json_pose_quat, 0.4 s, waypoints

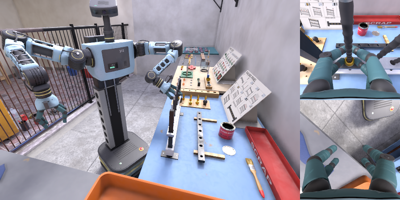R 272 -459 222, 0 1 -100, 18 98 0, 59, tips 19 -38 131, 19 37 131, -19 37 131, -19 -37 131. L 484 205 191, 71 46 -53, 54 -84 -1, 0, tips 19 4 131, 19 -8 131, -19 -20 131, -19 17 131. Base. Camera 992 -494 618, -66 58 -47, 67 74 -3
{"right": {"position": [0.272, -0.459, 0.222], "rotation": [0.001, -0.091, -0.996, -0.003], "gripper": 0.059, "thumb": [0.019, -0.038, 0.131], "index": [0.019, 0.037, 0.131], "middle": [-0.019, 0.037, 0.131], "ring": [-0.019, -0.037, 0.131]}, "left": {"position": [0.484, 0.205, 0.191], "rotation": [0.141, -0.840, -0.243, -0.464], "gripper": 0.000, "thumb": [0.019, 0.004, 0.131], "index": [0.019, -0.008, 0.131], "middle": [-0.019, -0.020, 0.131], "ring": [-0.019, 0.017, 0.131]}, "base": [0.000, 0.000, 0.000]}

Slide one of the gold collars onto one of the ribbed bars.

{"right": {"rotation": [0.001, -0.091, -0.996, -0.002], "index": [0.019, 0.038, 0.131], "middle": [-0.019, 0.038, 0.131], "ring": [-0.019, -0.038, 0.131]}, "left": {"gripper": 0.035, "thumb": [0.019, 0.025, 0.131], "index": [0.019, -0.026, 0.132], "middle": [-0.019, -0.026, 0.131], "ring": [-0.019, 0.027, 0.131]}}
